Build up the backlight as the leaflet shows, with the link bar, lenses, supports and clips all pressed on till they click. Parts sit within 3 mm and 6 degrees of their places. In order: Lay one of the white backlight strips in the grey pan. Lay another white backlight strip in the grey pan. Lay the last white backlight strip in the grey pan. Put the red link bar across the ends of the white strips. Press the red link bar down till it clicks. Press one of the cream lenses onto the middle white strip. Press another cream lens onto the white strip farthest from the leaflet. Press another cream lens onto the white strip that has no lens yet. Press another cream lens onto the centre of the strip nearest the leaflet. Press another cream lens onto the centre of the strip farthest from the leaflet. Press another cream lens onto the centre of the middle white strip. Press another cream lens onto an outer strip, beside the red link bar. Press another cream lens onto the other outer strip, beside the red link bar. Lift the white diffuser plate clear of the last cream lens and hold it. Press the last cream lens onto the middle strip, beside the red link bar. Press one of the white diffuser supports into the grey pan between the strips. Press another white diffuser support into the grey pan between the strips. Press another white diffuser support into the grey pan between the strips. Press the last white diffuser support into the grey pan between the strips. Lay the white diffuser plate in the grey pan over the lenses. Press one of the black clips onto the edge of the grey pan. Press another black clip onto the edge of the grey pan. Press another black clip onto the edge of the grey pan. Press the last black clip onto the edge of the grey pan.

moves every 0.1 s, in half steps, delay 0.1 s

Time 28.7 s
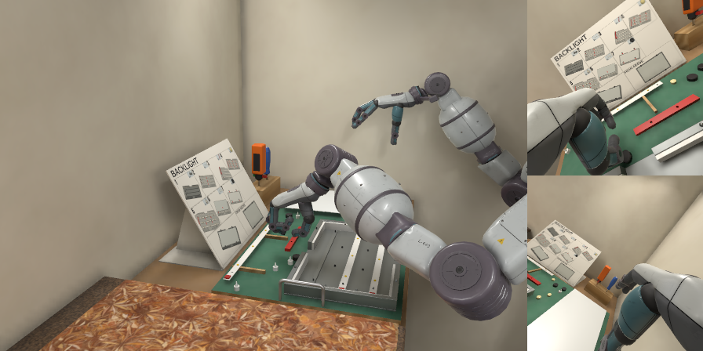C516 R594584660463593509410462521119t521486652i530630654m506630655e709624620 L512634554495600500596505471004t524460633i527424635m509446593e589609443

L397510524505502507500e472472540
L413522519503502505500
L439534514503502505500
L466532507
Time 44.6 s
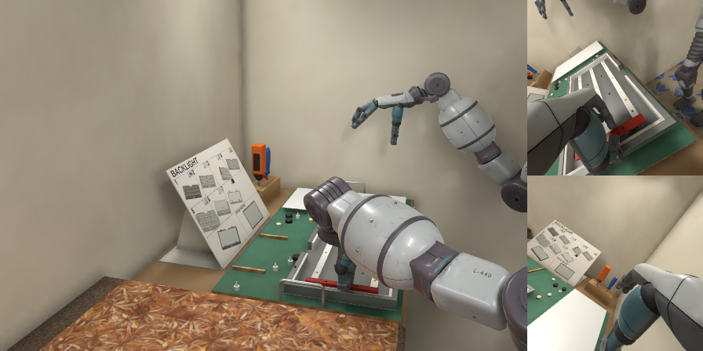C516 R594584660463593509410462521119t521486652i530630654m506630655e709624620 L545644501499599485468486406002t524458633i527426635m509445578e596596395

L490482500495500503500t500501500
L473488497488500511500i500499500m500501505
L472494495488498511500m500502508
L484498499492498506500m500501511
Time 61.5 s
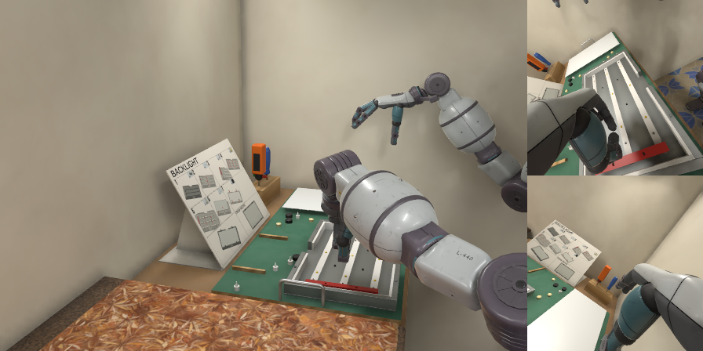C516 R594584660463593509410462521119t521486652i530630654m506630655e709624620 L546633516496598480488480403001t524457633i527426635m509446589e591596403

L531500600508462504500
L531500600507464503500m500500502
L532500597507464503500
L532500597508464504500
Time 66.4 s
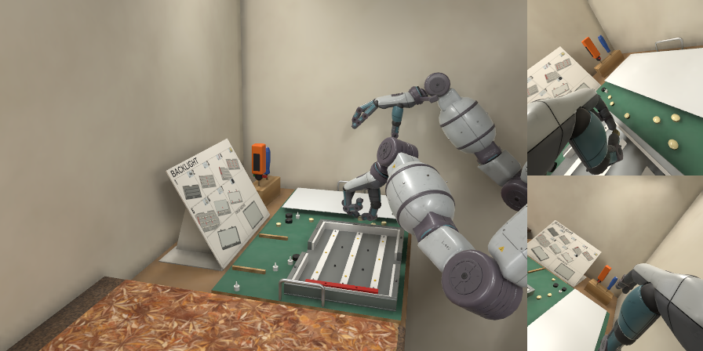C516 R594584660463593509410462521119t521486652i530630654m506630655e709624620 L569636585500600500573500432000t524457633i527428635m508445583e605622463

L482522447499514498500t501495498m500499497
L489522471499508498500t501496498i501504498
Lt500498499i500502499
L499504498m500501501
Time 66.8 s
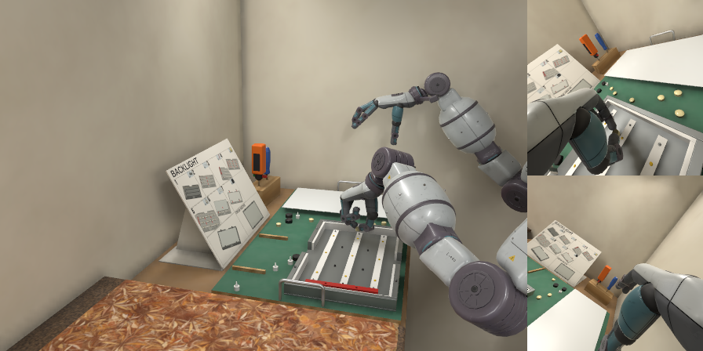C516 R594584660463593509410462521119t521486652i530630654m506630655e709624620 L565639575500600500567500426001t524457633i527428635m508444580e603621449

Lm500501503
hold
L500500500m500500502
L500502500
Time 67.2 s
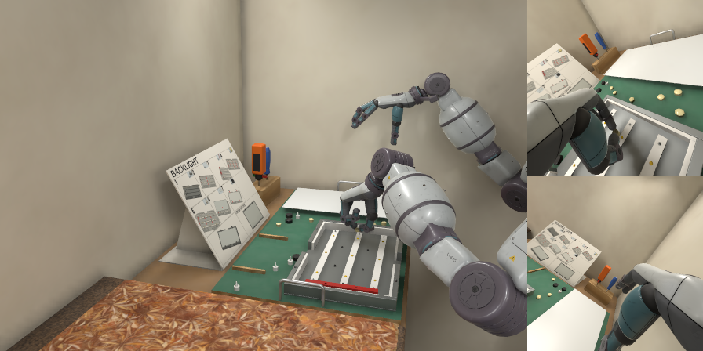C516 R594584660463593509410462521119t521486652i530630654m506630655e709624620 L565640575500600500567499426000t524457633i527428635m508445582e603621449

L500512500
L498522501
L498524501
L500520500
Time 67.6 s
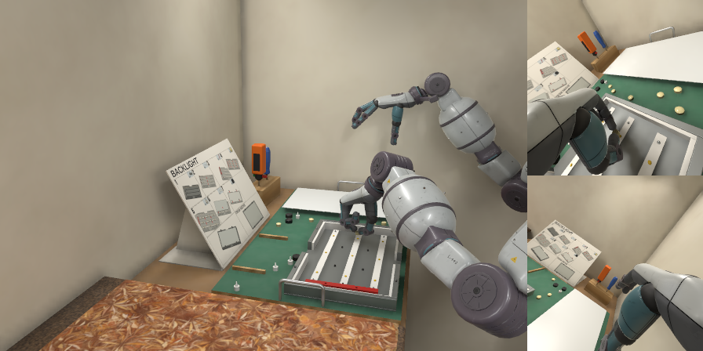C516 R594584660463593509410462521119t521486652i530630654m506630655e709624620 L565643576500600499567499426000t524457633i527428635m508445583e604622448

L500516500
L500512500
L500512500
L500516500
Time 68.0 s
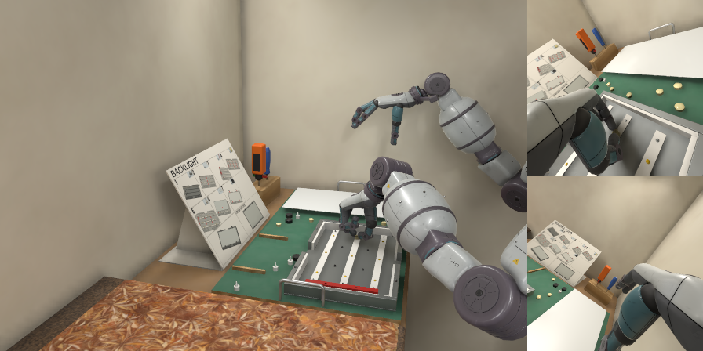C516 R594584660463593509410462521119t521486652i530630654m506630655e709624620 L565646576500600500567500426000t524457633i527428635m508445583e605623448

Lt500496499i500502500m500500501
L500512500500500500500i500502500
L500508500t501495499i500503500m500500499
L500502500t501495498m500499497
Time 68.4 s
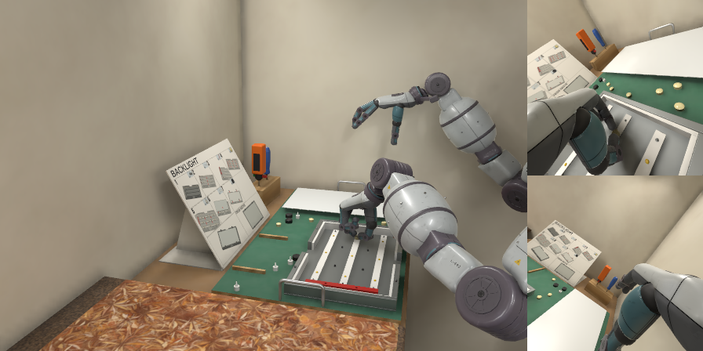C516 R594584659463593509410462521119t521486652i530630654m506630655e709624620 L565646576500600500567500426001t524458633i527428635m508445583e605623448

Lt501494498i500504499
Lt501493497i501505498m500499497
hold
hold
Lt501495498i501503499
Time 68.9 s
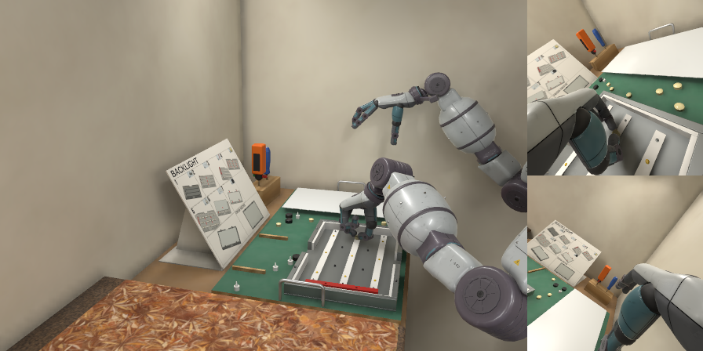C516 R594584660463593509410462521119t521486652i530630654m506630655e709624620 L565646576500600500567500426001t524458633i527428635m509444579e605623448

Lt500498500i500501500
Lt500501500i500499500m500500501
hold
Lt500502500i500498500
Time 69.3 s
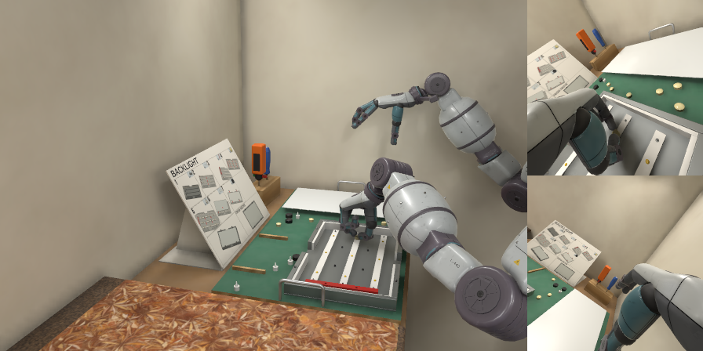C516 R594584660463593509410462521119t521486652i530630654m506630655e709624620 L565646576500600500567500426002t524458633i527428635m509444580e605623448

hold
Lt500504500i499497500
Lt500505500i499497500
Lt500503500i499496500m500501502
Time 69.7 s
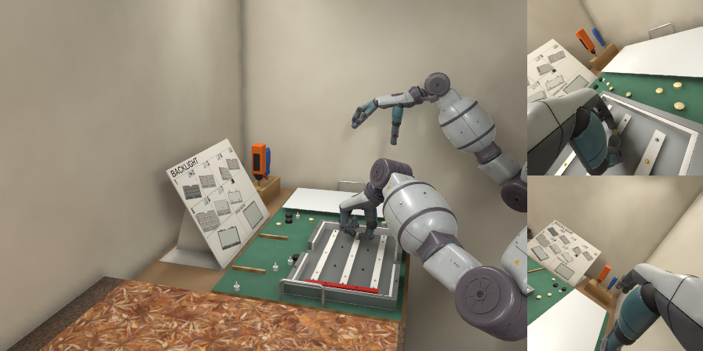C516 R594584660463593509410462521119t521486652i530630654m506630655e709624620 L565646576500600500567500426006t524461633i527425635m508444580e605623448

Lt501500500m500501506
L500496500500502500500m500502509
L501478502m500501509
L506458508500504500500t500499500m500500506
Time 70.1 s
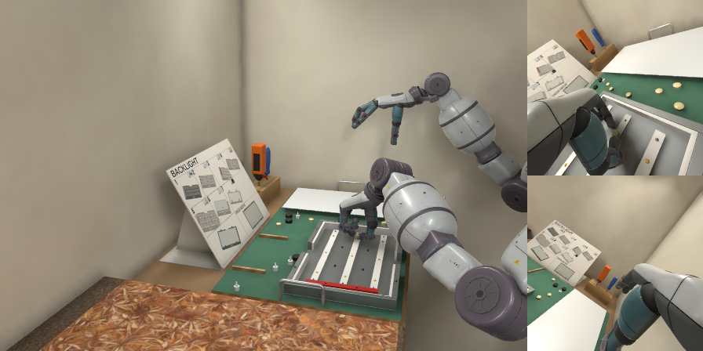C516 R594584660463593509410462521119t521486652i530630654m506630655e709624620 L565645576500600500567500425008t524462633i526422635m508446588e605623448

L520450535500510500500
L535458561500516500500m500500502
L546474580499518498500e486486566
L551490586499520498500m500500501e491488570
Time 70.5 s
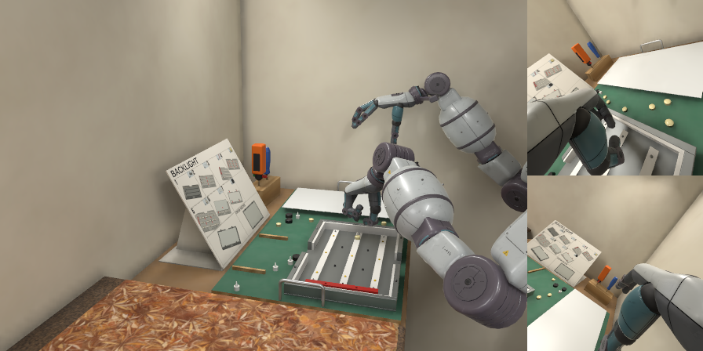C516 R594584659463593509410462521119t521486652i530630654m506630655e709624620 L570636584500600500560500420007t524462633i526422635m509446592e602620454

L552502588500520500500e501492570
L552516584502518499500e509496565
L539528563503514500500
L525536539503510500500
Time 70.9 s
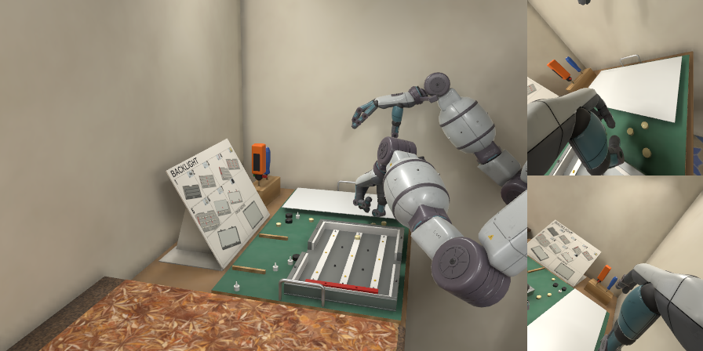C516 R594584660463593509410462521119t521486652i530630654m506630655e709624620 L581638603500600499549499413007t524462633i526422635m509446593e601618470

L512528516502506499500
hold
hold
hold
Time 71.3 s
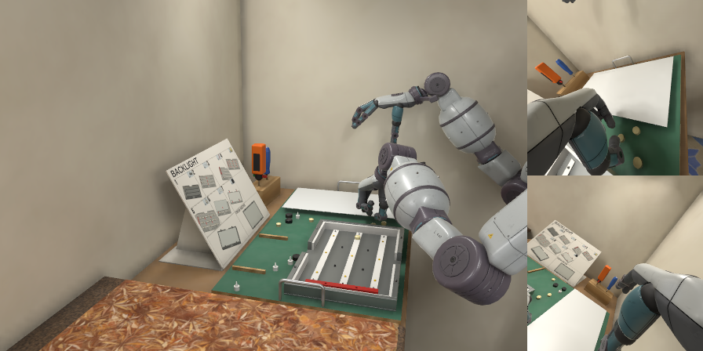C516 R594584660463593509410462521119t521486652i530630654m506630655e709624620 L583642606501600500545500411007t524462633i526422635m509446593e603619473

hold
hold
L501514502
L502528503
L501530502
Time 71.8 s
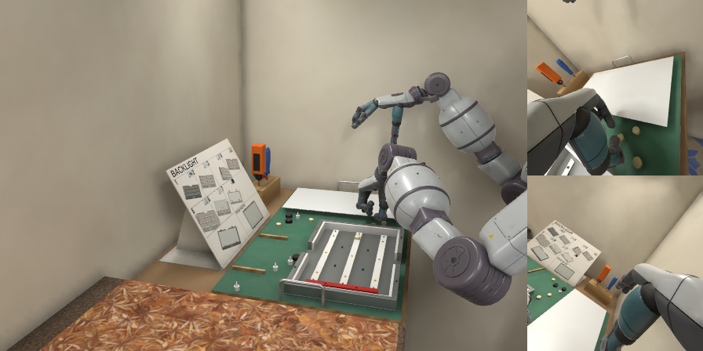C516 R594584660463593509410462521119t521486652i530630654m506630655e709624620 L583643606501600500545500411007t524462633i526422635m509446593e604619472

L498522501
L500516500
L500510500
L500504500
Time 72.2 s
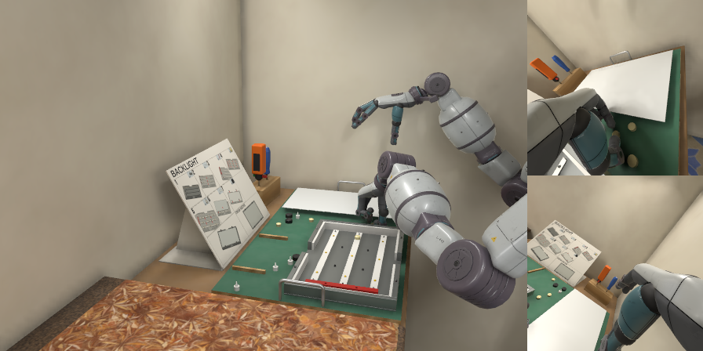C516 R594584660463593509410462521119t521486652i530630654m506630655e709624620 L584648606501600500545500411007t524462633i526422635m509446593e605621472

hold
hold
Lt500497500i500503500
Lt500495500i501505500
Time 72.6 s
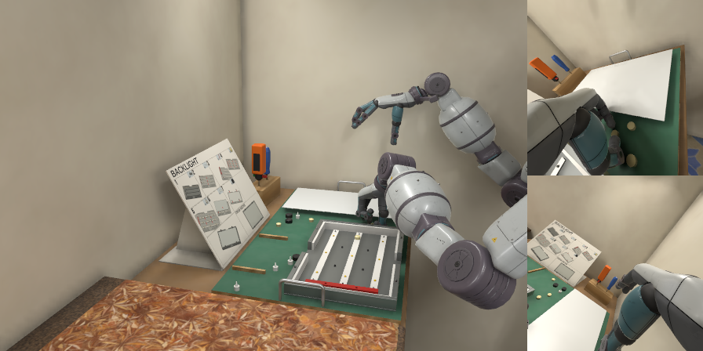C516 R594584660463593509410462521119t521486652i530630654m506630655e709624620 L584649606501600500545500411007t524462633i526422635m509446593e605621472

hold
Lt500497500i501505500
Lt500502500i500502500
Lt500500499i500501499
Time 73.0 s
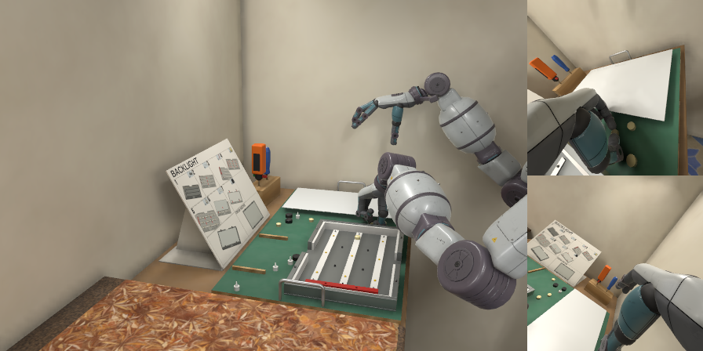C516 R594584660463593509410462521119t521486652i530630654m506630655e709624620 L584649606501600500545500411001t524457633i527427636m509446593e605621472

Lt500498498i500502498m500500497
Lm500501496
L500498500t500497499i500503499
L500492500m500500496
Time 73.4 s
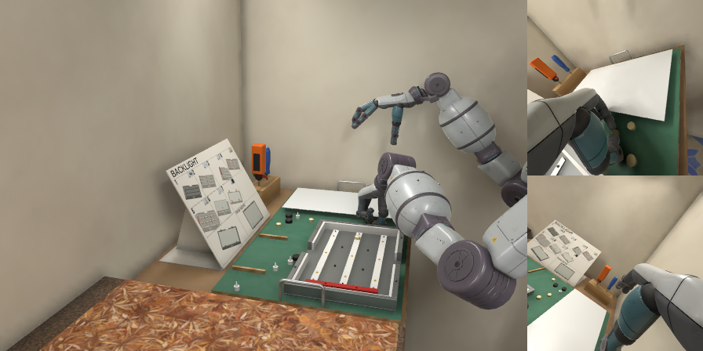C516 R594584660463593509410462521119t521486652i530630654m506630655e709624620 L584649606501600500545500411000t524458632i527428634m509446590e605621472

L498476501t501496499i501504499m500500496
L499456498498502501500t501495499m500500496
L499446481498508501500t501495498i501505498m500500496
L499450454500518500500t501494498m500500496
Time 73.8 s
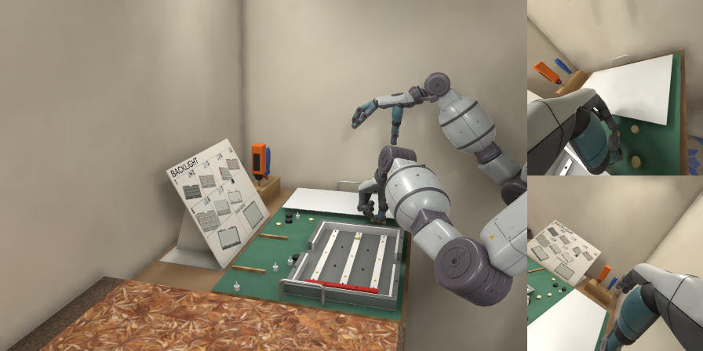C516 R594584660463593509410462521119t521486652i530630654m506630655e709624620 L583642606500600500544500410000t524457633i527428635m509446585e604620473

L497466423500524500500i501506498m500500496
L496480405500530500500m500499497
L497494395500532497500
L497502395499532496500
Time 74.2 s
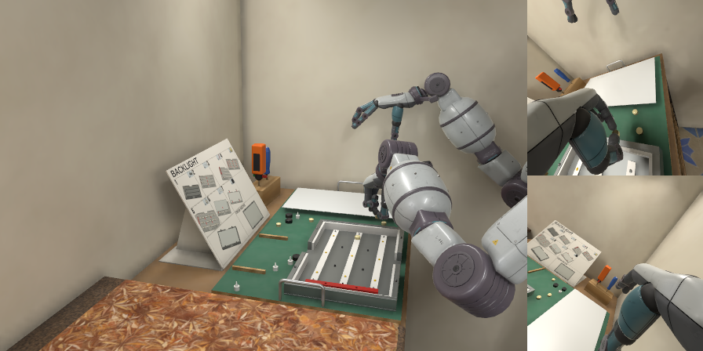C516 R594584660463593509410462521119t521486652i530630654m506630655e709624620 L583636589499600500527501404000t524457633i527428636m509446580e598617459

L497512409498528497500m500499498e484482404
L496524432499520498500e490486426
L498524460499512498500e499494454
L500514483
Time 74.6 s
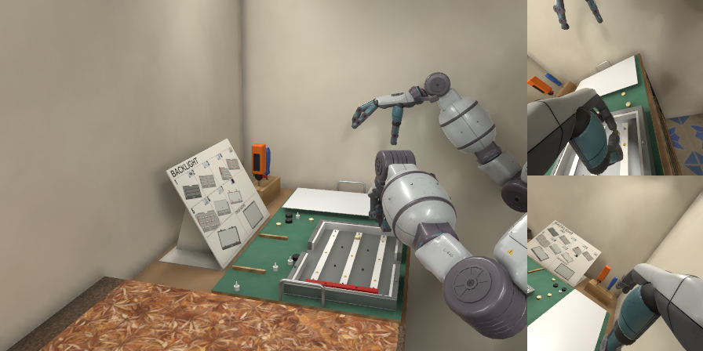C516 R594584660463593509410462521119t521486652i530630654m506630655e709624620 L582639572499600500509500400001t524457633i527428636m509444578e595614439

L499502498499502498500
hold
hold
hold
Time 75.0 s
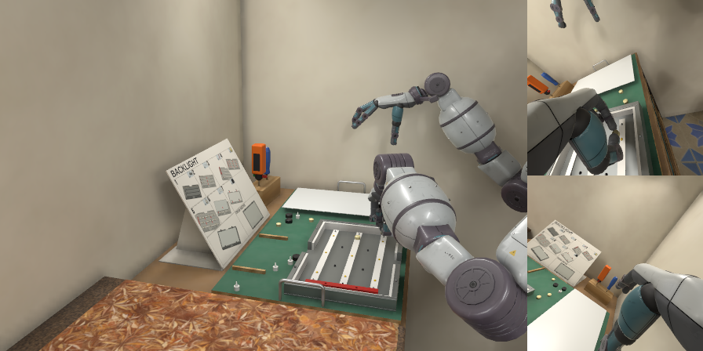C516 R594584660463593509410462521119t521486652i530630654m506630655e709624620 L582640571500600500508500400001t524457633i527428636m509444578e596614437

L500512497
L499524496
L498526497
L497520500
L500514500
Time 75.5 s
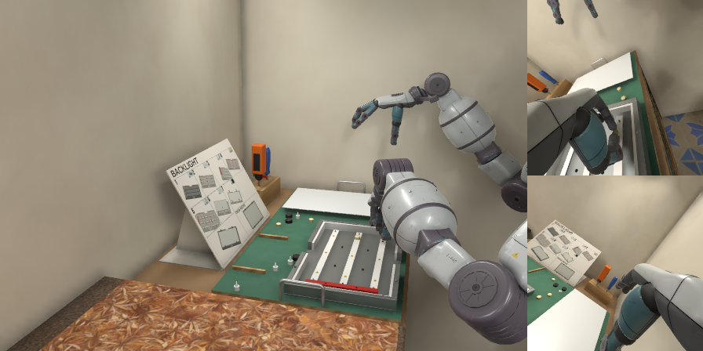C516 R594584660463593509410462521119t521486652i530630654m506630655e709624620 L582643571500600500508500400001t524457633i527428636m509444578e597615436

L500512500
L500514500
L500516500
hold
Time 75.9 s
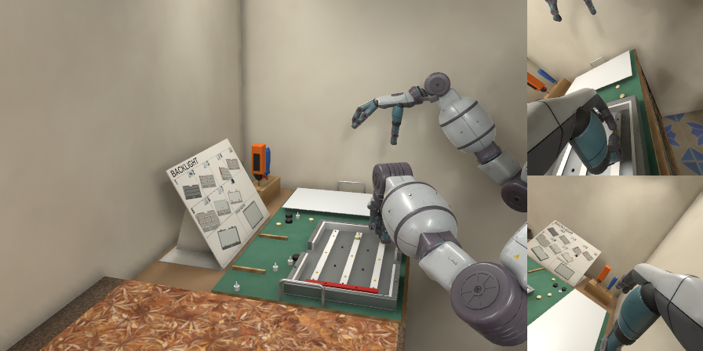C516 R594583660463593509410462521119t521486652i530630654m506630655e709624620 L582646571500600500508500400001t524458633i528428636m509444578e598616435

hold
L500508497
L500502497
hold
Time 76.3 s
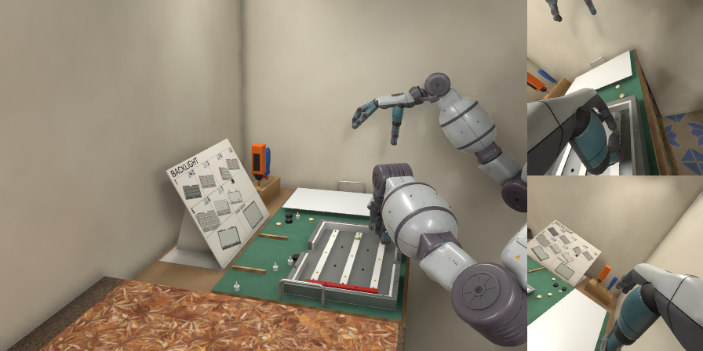C516 R594584660463593509410462521119t521486652i530630654m506630655e709624620 L582646571500600500508500400001t524458633i528428635m509444578e598616435

L499502498
hold
hold
Lt500496498i500504498
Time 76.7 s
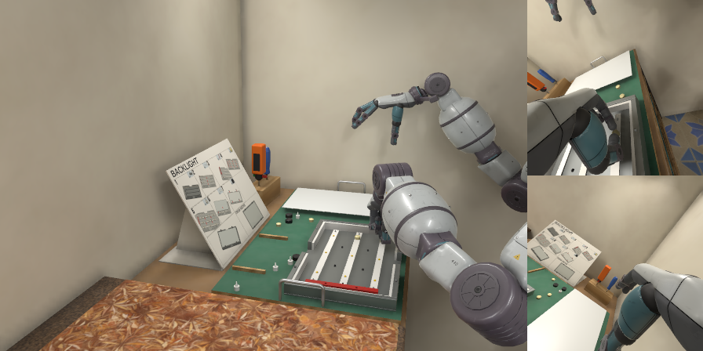C516 R594584660463593509410462521119t521486652i530630654m506630655e709624620 L582646571500600500508500400001t524457633i527428636m509444578e598616435

Lt500499499i500501499
Lt500501500i500499500
hold
Lt500502500i500499500
Lt500502500i500498500
Lt500504500i500496500
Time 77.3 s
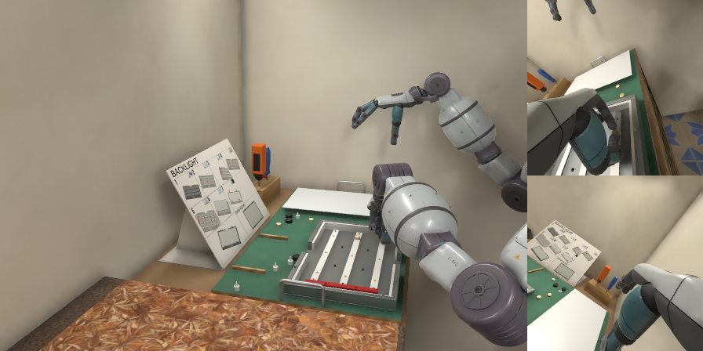C516 R594584660463593509410462521119t521486652i530630654m506630655e709624620 L582646571500600500508500400003t524459633i527427635m509444578e598616435

Li499495500
Lt500502500m500501504
Lm500502508
L500496500m500501511
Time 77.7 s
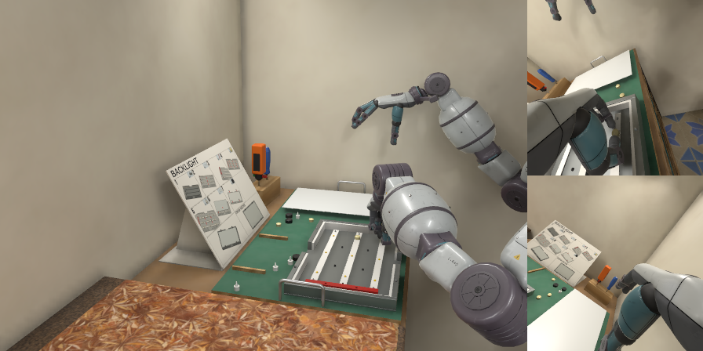C516 R594584660463593509410462521119t521486652i530630654m506630655e709624620 L582646571500600500508500400008t524462633i526422635m509445580e598616435

L501478502
L496458505m500499506
L477448526
L454452549m500500503
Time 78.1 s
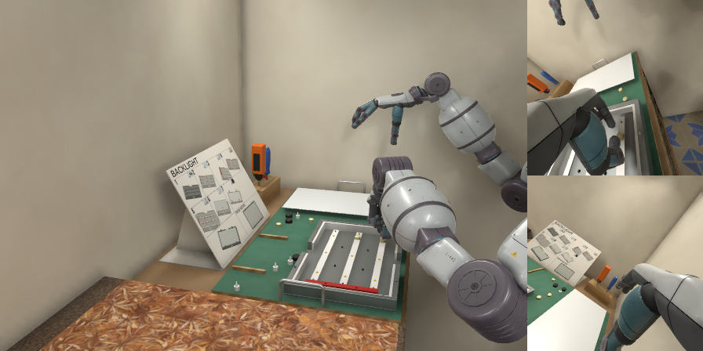C516 R594583660463593509410462521119t521486652i530630654m506630655e709624620 L581640571500600500508500400008t524462633i526422635m509446591e596614436

L437468567
L429484572
L427494573
L427496573
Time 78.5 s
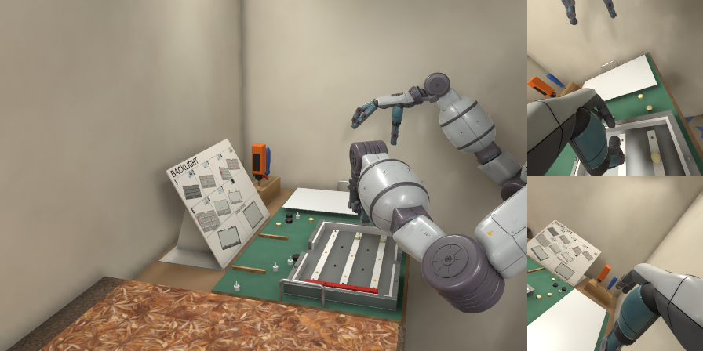C516 R594584660463593509410462521119t521486652i530630654m506630655e709624620 L567634585501600499508499400008t524462633i526422635m509446593e589609450

L427500573
L427502573
L427502573
L425502575
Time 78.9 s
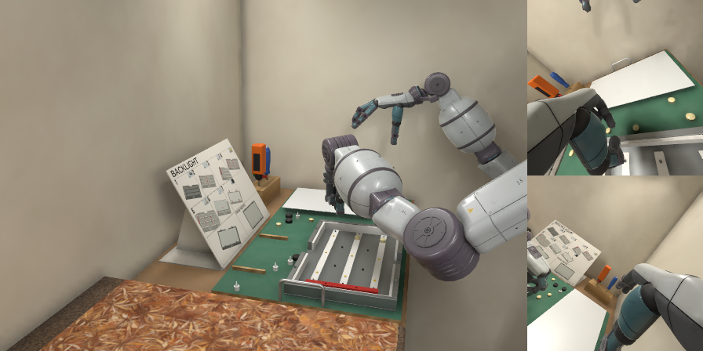C516 R594584660463593509410462521119t521486652i530630654m506630655e709624620 L552634601501600499507499400008t524462633i526422635m509446593e585602468

L427512573
L432524570
L451536552
L470542531e500482534
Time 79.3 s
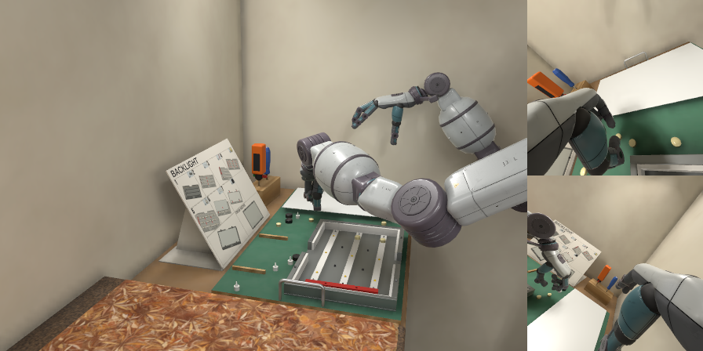C516 R594584660463593509410462521119t521486652i530630654m506630655e709624620 L537637616502600499507499400008t524462633i526422635m509446593e583593487

L486530512e496490508
L496510501
hold
hold
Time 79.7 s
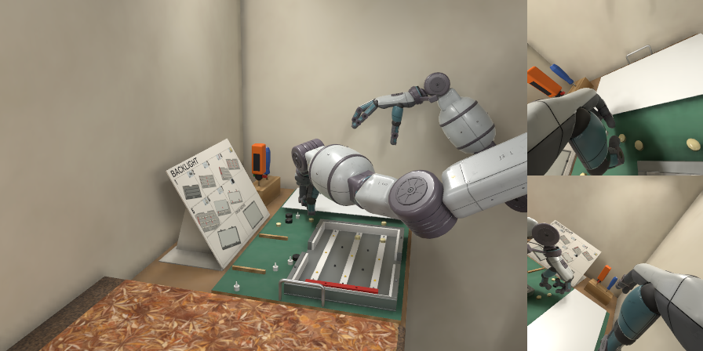C516 R594583660463593509410462521119t521486652i530630654m506630655e709624620 L535642619500600500508500400008t524462633i526422635m509446593e583590492

hold
hold
L498502501
hold
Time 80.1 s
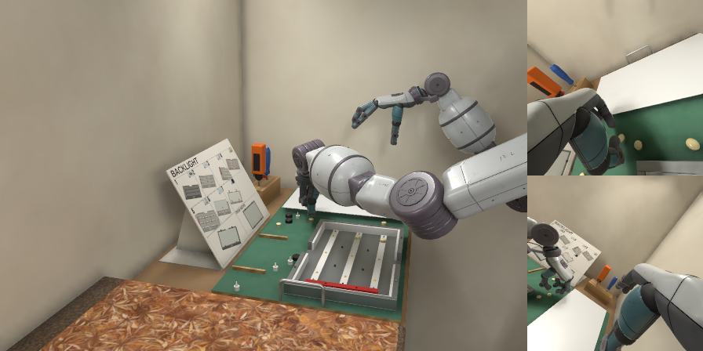C516 R594584660463593509410462521119t521486652i530630654m506630655e709624620 L535642619500600500508500400008t524462633i526422635m509446593e583590492

hold
hold
L503512498
L505524497
L505528497
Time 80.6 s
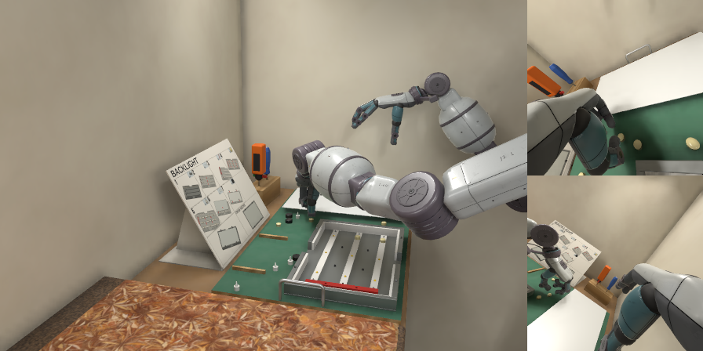C516 R594584660463593509410462521119t521486652i530630654m506630655e709624620 L535644619500600500508500400008t524462633i526422635m509446593e583590492

L503522500
L501514502
L500510500
hold
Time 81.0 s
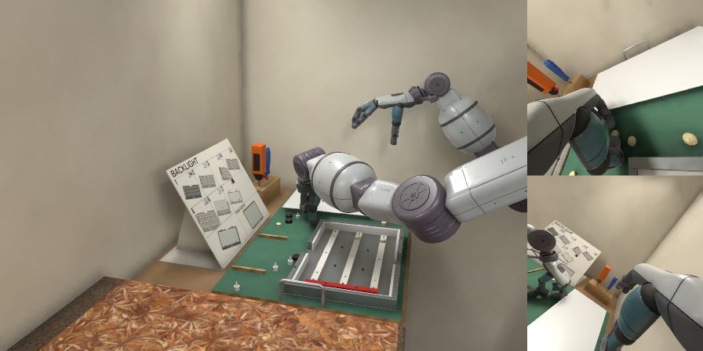C516 R594584660463593509410462521119t521486652i530630654m506630655e709624620 L535648619500600500508500400008t524462633i526422635m509446593e585592492

hold
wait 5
Lt500497500i500503500
Lt500495500i500505500
hold
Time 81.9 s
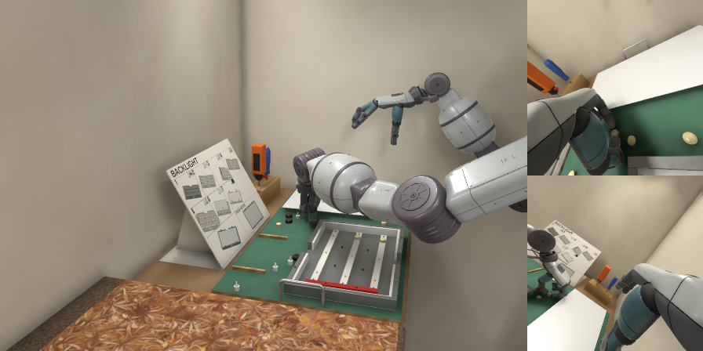C516 R594584660463593509410462521119t521486652i530630654m506630655e709624620 L535649618500600500508500400007t524462633i526422635m509446593e585593492

Lt500497500i501505500
Lt500498500i501505500
Lt500502500i500501500
Lt500499499i500501499m500500499
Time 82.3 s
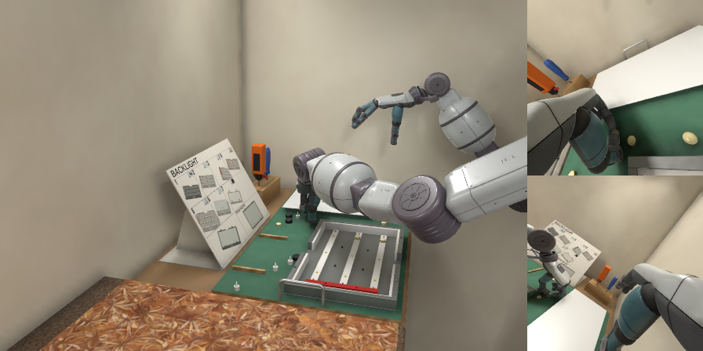C516 R594584660463593509410462521119t521486652i530630654m506630655e709624620 L535648618500600500508500400000t524458634i527428636m509446593e585593492

Lt500498498i500502498m500500496
L500496500t501496498i501503498
L500490500m500500496
L500476500i501504499m500500496
L502456499t500495499m500500496
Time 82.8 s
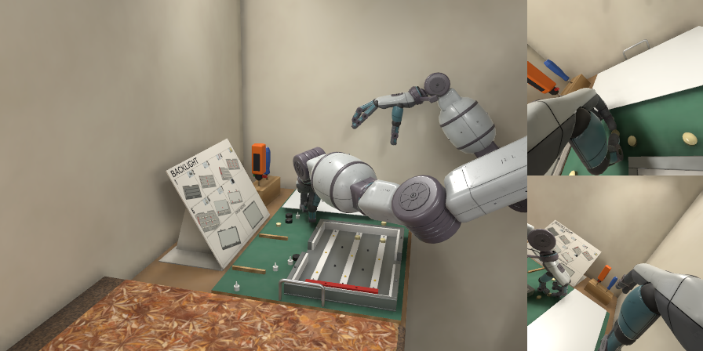C516 R594584660463593509410462521119t521486652i530630654m506630655e709624620 L535648618500600500508500400001t524458633i527428635m509446589e584592492

L508446480t500495498i500505498m500500496
L518450446
L527468417t501494498i501506497m500500496
L533482401
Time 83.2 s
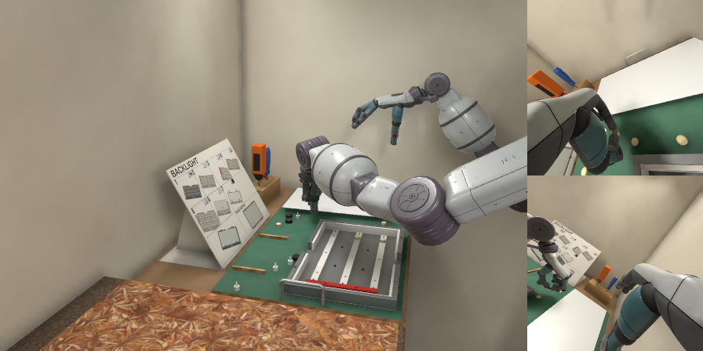C516 R594584660463593509410462521119t521486652i530630654m506630655e709624620 L537638614499600500508500400000t524458633i527428636m509446584e582593484

L536498394m500500497e499532388
L536508394m500499497e504528387
L530516408
L524526429
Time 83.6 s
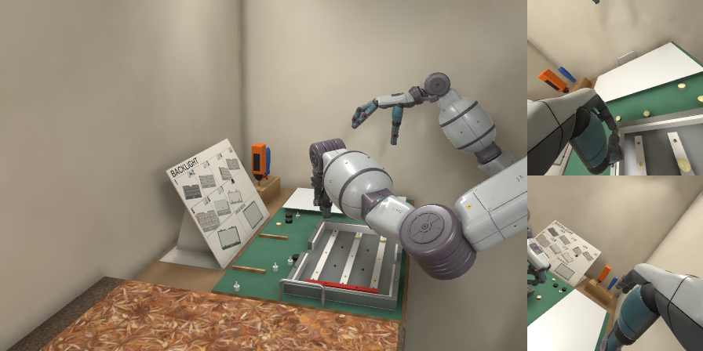C516 R594584660463593509410462521119t521486652i530630654m506630655e709624620 L545636592499600500508501400000t524457634i527428636m509445580e581599461

L514524458
L506514484
hold
hold
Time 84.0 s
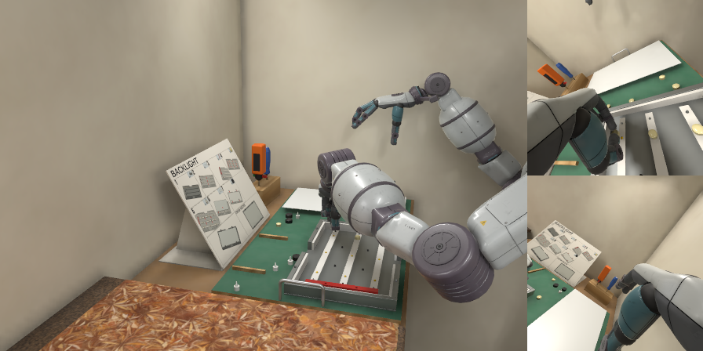C516 R594583659463593509410462521119t521486652i530630654m506630655e709624620 L548640582499600500508500400001t524457634i527428636m509445579e584603450

hold
L500512497
L502522499
L502526499
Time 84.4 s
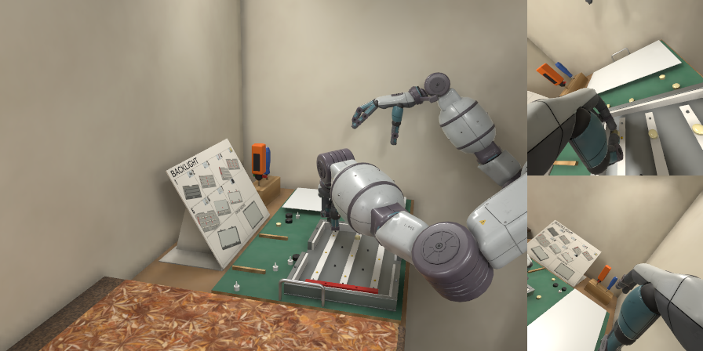C516 R594584660463593509410462521119t521486652i530630654m506630655e709624620 L548641582500600500508500400001t524457634i527428636m509445579e584603451

L500518500
L500514500
L500512500
L500512500
